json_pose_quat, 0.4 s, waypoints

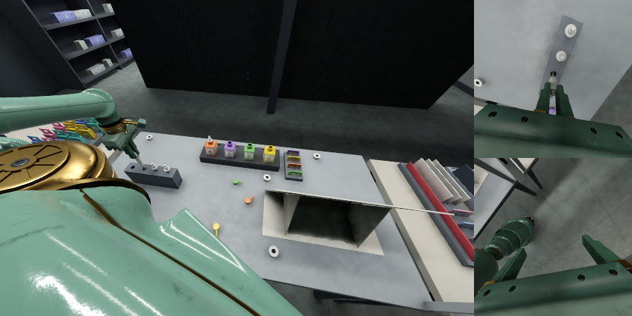R 200 -583 439, 0 0 -100, 0 -100 0, 110. L 175 620 187, 0 1 -100, -81 -59 0, 12. Base. Head 39 49. Camera 106 50 635, 51 42 -75, 63 -77 0
{"right": {"position": [0.200, -0.583, 0.439], "rotation": [0.001, 1.000, 0.000, -0.001], "gripper": 0.110}, "left": {"position": [0.175, 0.620, 0.187], "rotation": [0.001, -0.892, 0.452, 0.003], "gripper": 0.012}, "base": [0.000, 0.000, 0.000], "head": [0.686, 0.851]}

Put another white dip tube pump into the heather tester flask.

{"right": {"position": [0.200, -0.584, 0.439]}, "left": {"position": [0.192, 0.610, 0.251], "rotation": [0.000, -0.891, 0.454, 0.004], "gripper": 0.000}, "head": [0.685, 0.850]}
